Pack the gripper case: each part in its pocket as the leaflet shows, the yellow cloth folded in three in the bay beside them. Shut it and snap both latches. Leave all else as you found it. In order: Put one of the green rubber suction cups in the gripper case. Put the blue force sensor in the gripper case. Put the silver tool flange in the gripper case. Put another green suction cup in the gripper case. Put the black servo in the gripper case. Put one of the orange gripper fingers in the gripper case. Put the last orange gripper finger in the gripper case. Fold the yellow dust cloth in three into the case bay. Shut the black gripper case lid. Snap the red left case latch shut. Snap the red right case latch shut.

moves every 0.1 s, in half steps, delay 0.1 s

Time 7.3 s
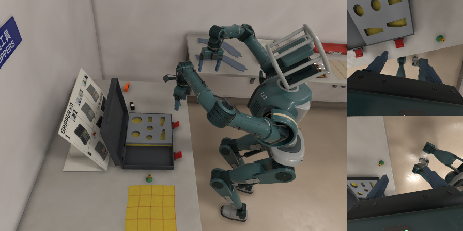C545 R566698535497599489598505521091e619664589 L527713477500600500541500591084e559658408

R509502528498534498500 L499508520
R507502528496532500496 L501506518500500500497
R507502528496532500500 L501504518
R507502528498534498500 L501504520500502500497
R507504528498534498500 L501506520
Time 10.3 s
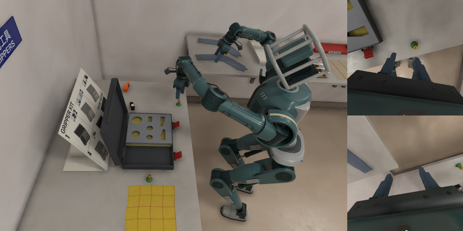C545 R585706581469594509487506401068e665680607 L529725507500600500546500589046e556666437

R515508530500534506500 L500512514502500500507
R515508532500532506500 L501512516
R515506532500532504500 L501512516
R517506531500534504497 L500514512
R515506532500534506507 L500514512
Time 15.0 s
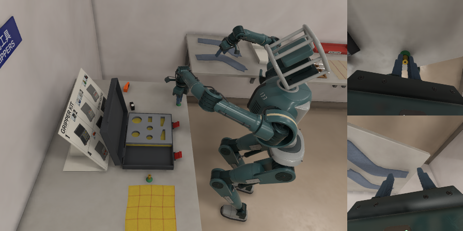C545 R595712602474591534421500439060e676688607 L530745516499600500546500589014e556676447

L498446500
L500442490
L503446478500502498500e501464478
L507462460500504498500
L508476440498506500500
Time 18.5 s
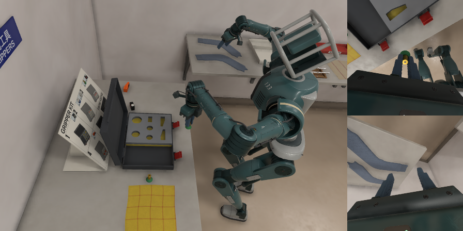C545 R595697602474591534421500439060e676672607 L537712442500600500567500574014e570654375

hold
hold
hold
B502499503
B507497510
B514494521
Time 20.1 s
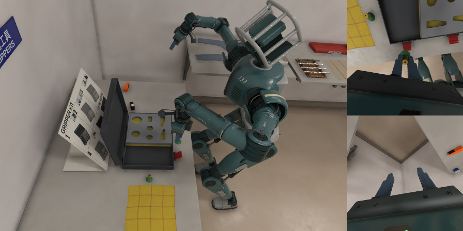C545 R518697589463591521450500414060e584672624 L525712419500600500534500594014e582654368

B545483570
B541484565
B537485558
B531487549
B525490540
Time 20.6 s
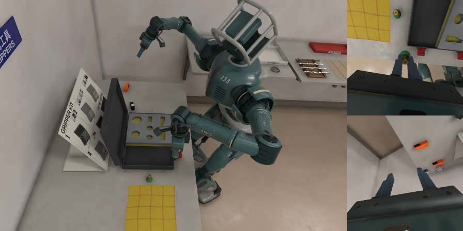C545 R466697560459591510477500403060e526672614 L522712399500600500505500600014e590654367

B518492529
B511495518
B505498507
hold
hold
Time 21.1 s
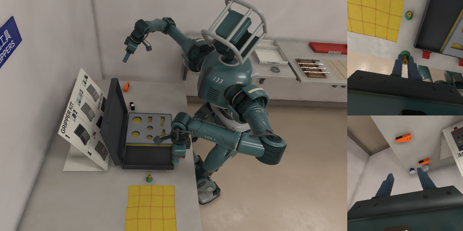C545 R451697547458591506486500401060e505672607 L522713392500600500496500600014e593654367

hold
hold
hold
R492506500
R477512501
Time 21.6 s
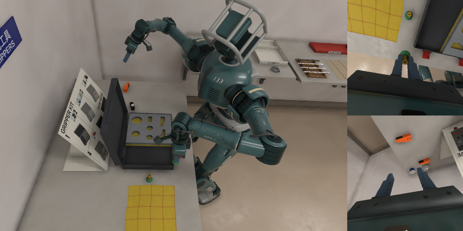C545 R451697547458591506486500401060e505672607 L522712392500600500496500600014e593654367

R463518501
R453524500
R441530502
R431534504
R427536503
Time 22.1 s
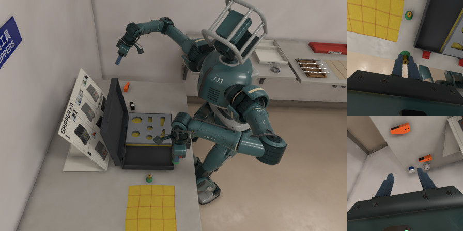C545 R438703547458591506486500401060e502671605 L522712392500600500496500600014e593654367

R426536500
R426536500
R427538503
R427538503
R428538501e467490464
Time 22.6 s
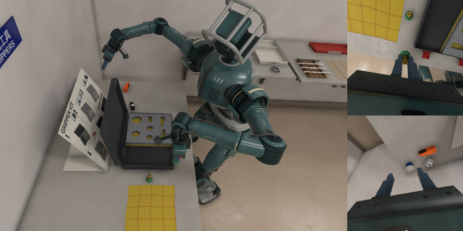C545 R417714548459591506486500401060e494669598 L522712392500600500496500600014e593654367

R429542500
R432544500
R435546500
R436544498
R443540499
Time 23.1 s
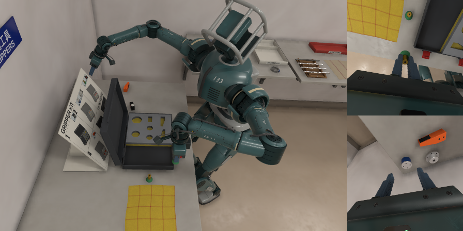C545 R398726548458591506486500401060e485669587 L522712392500600500496500600014e593654367

R453536498
R466526498
R479518499
R490508499
hold
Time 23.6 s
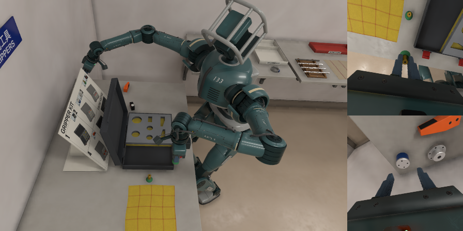C545 R389734548458591506486500401060e479673577 L522712392500600500496500600014e593654367

R500500500
hold
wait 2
R499504501500500500503
R499510501500502500497
R500516503
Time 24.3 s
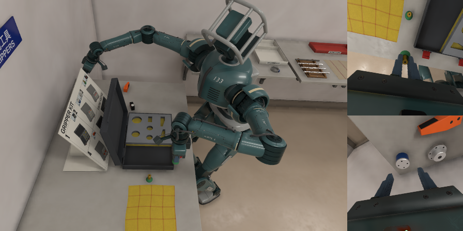C545 R388734548458591506486500401063e479673576 L522712392500600500496500600014e593654367

R500522503500500500494
R499530504
R499532504
R499530504
R499524501
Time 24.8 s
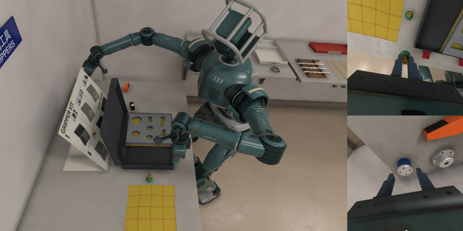C545 R388742549458591506486500401056e478676576 L522712392500600500496500600014e593654367

R499518499
R500512500500500500503
hold
hold
R500500500500500500493
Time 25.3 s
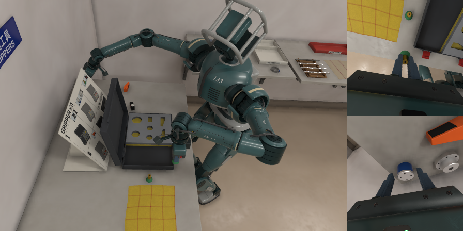C545 R388745550458591506486500401059e478678575 L522712392500600500496500600014e593654367

hold
R500500500500500500493
R500500500500500500493
hold
R500500500500500500493
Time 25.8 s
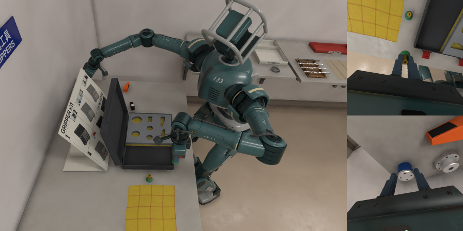C545 R388745550458591506486500401045e478678575 L522712392500600500496500600014e593654367

hold
R500500500500500500493
hold
R500500500500500500493
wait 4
R500490497
R500478497
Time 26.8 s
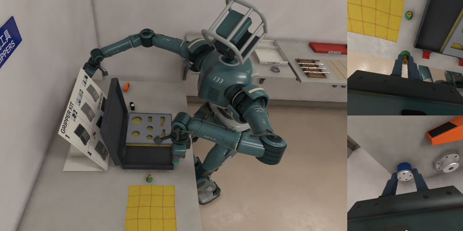C545 R388745549458591506486500401039e478678575 L522712392500600500496500600014e593654367

R504460498
R508446500
R520444496499498499500
R535450492e517472529
R549462488501498499500
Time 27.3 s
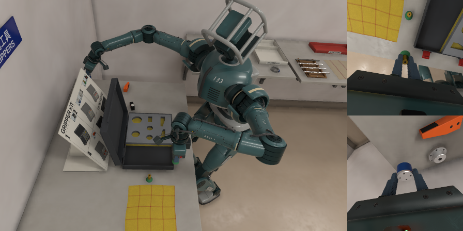C545 R390734549458591505486500401039e480673579 L522712392500600500496500600014e593654367

R560474485501496499500
R570488480500496500500
R580496476500496500500
R584500474499494499500
R585500473499494499500
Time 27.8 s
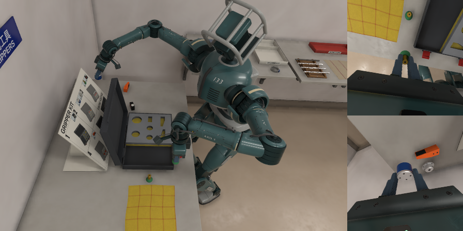C545 R410728543458591504490500400039e487670590 L522712392500600500496500600014e593654367

R582498473501494499500
R581496474
R580498476499496499500
R580500476499494499500
R580500476501494499500
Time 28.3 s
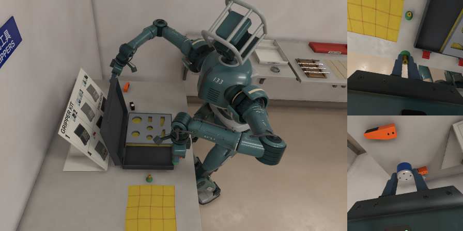C545 R433727536458591502495500400039e495672598 L522712392500600500496500600014e593654367

R580500473500494500500e512498511
R577500467499494499500
R574502462
R565504451501494499500
R557502441500492500500
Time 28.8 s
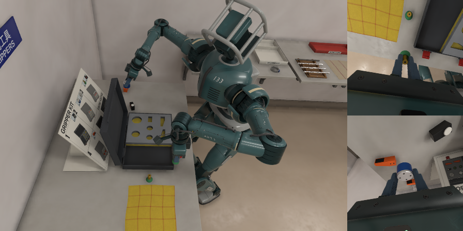C545 R452727528458591500499499400039e496672600 L522712392500600500496500600014e593653367

R554502433500494500500e456478451
R552504429501494499500
R547502426500492500500
R545504427499492499500
R541504429499494499500e459480421
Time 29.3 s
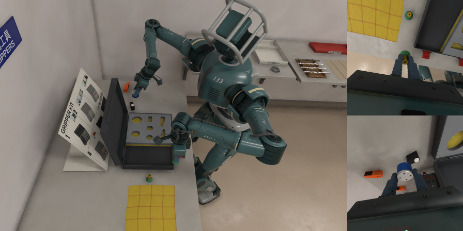C545 R467728510458591498506500400039e484667585 L522712392500600500496500600014e593653367

R540502428500494500500
R537500425500492500500
R532502421
R524504418500494500500e479492405
R518504416500494500500
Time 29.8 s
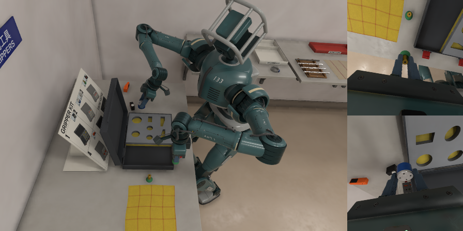C545 R478729487459591495512500401039e474664561 L522712392500600499496501600014e593653367

R512502416499494499500
R510502416497494500500
R512504416499494501500e502500418
R514506417500494500500
R511504426500496500500
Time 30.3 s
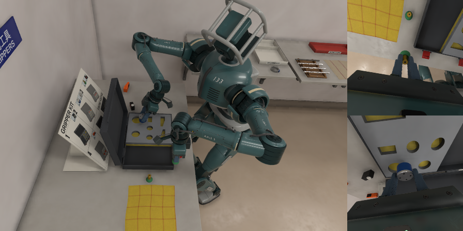C545 R481730463459591493518500402039e472664536 L522712392500600500496500600014e593654367

R509502437499496501500
R507502454
R505502472499498499500
hold
R500500497
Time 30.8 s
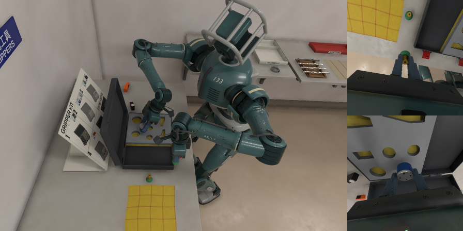C545 R483731450460591492520500402039e475665522 L522712392500600500496500600014e593654367

hold
hold
R497500500
R493500499
R487502499
R483504498
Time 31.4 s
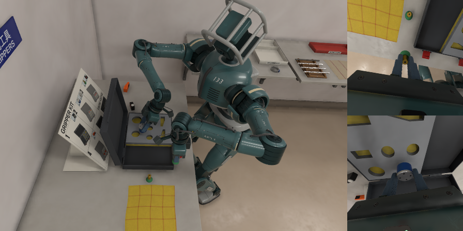C545 R482732450460591491521500402039e474665522 L522712392500600500496500600014e593654367

R477504495
R474506495
R474508495
R477508495
R483510495
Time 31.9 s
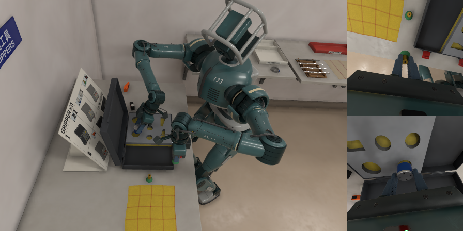C545 R476733449460591491520500402039e474667523 L522712392500600500496500600014e593654367

R491514498
R497512497
R499510499
hold
hold
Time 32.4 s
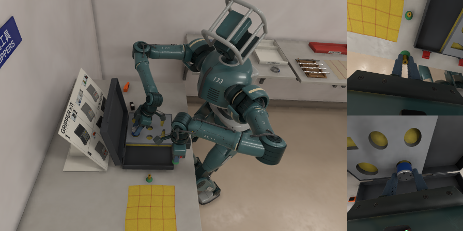C545 R474737448460591491520500402039e474669523 L522712392500600500496500600014e593654367

hold
R503500500
R503504500e501494496
R500506500
R497506500
R499508501
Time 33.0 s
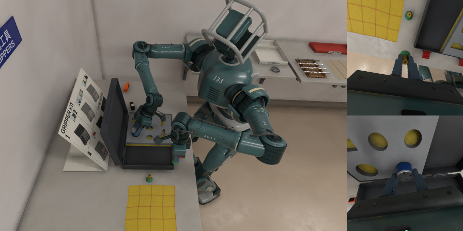C545 R474738448460591491520500402039e474668522 L522712392500600500496500600014e593653367

R500506500
R500506500
R500508500
R500508500
R500506500
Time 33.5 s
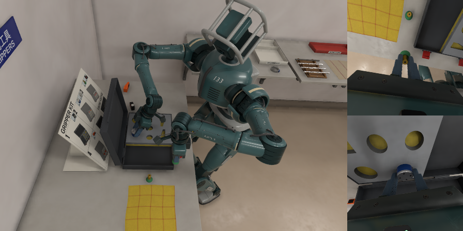C545 R474740448460591491520500402039e474670522 L522712392500600500496500600014e593653367

R500506500
R501508501
R501508501
R500506500
R500500500500500500500
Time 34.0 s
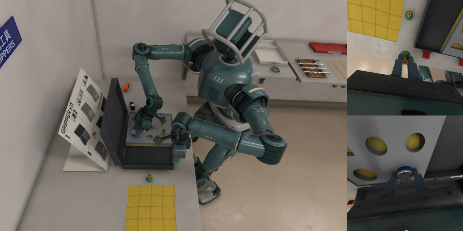C545 R474741448459591491520500402039e474671522 L522712392500600500496500600014e593653367

hold
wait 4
R500500500500500500514
R500500500500500500510
hold
hold
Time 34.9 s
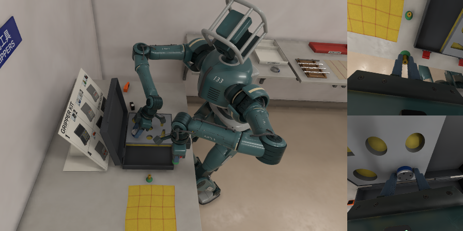C545 R474741448459591491520500402049e474671522 L522712392500600500496500600014e593653367

hold
R500492500
R500484500
R499474501
R500466500
R501468499
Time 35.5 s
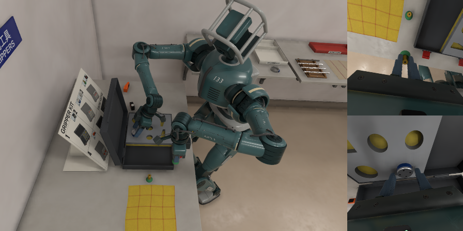C545 R474738448459591491520500402049e474669523 L522712392500600500496500600014e593653367

R503476500
R501486501
R500494500
hold
hold
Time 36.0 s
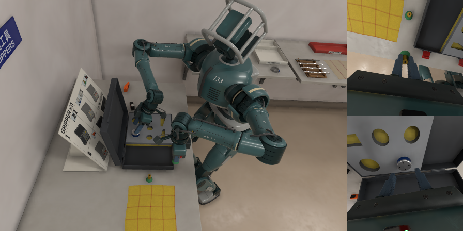C545 R474732448459591491520500402049e474666523 L522712392500600500496500600014e593653367

R502500510
R502498524
R503496541500502500500
R505494556500504500500
R506494573500504500500
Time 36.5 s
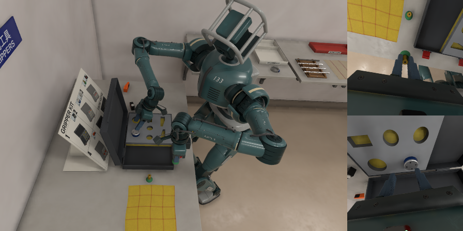C545 R475732455459591491520500402049e473666528 L522712392500600500496500600014e593653367

R508494586500506500503
R508494589501506501500e499488575
R508494586503504500500
R506494585501504499496
R503490585500506500500
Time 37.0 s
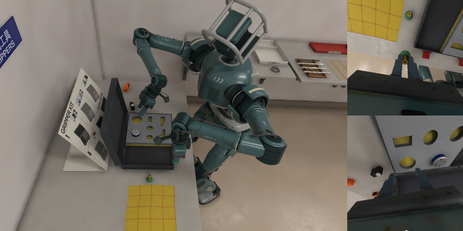C545 R477730478458591493515500401052e472664548 L522713392500600500496500600014e593654367

R495490582
R486492580503504500500e523498587
R475496577
R466498575500504500500
R459500574
